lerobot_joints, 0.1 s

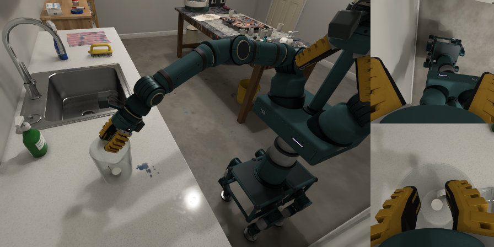R joints -8 72 3 37 -36 30 16, 878 -60 166, 71 10 -69, 14 -99 0, 35. L joints -11 10 3 83 -20 91 14, 488 212 450, 0 0 -100, 0 -100 0, 87. Torso joints 179. Camera 854 378 609, -34 -66 -67, -91 41 6
{"right_j1.pos": -7.9, "right_j2.pos": 72.1, "right_j3.pos": 3.4, "right_j4.pos": 37.3, "right_j5.pos": -35.9, "right_j6.pos": 30.0, "right_j7.pos": 16.0, "right_grip.pos": 40, "left_j1.pos": -10.8, "left_j2.pos": 10.3, "left_j3.pos": 2.7, "left_j4.pos": 83.2, "left_j5.pos": -19.9, "left_j6.pos": 91.4, "left_j7.pos": 13.9, "left_grip.pos": 100, "t1.pos": 179.1}

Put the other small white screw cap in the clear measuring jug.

{"right_j1.pos": -8.3, "right_j2.pos": 68.7, "right_j3.pos": 5.1, "right_j4.pos": 38.3, "right_j5.pos": -34.1, "right_j6.pos": 38.8, "right_j7.pos": 13.7, "right_grip.pos": 38, "left_j1.pos": -10.8, "left_j2.pos": 10.3, "left_j3.pos": 2.7, "left_j4.pos": 83.2, "left_j5.pos": -20.0, "left_j6.pos": 91.3, "left_j7.pos": 13.9, "left_grip.pos": 100, "t1.pos": 179.0}
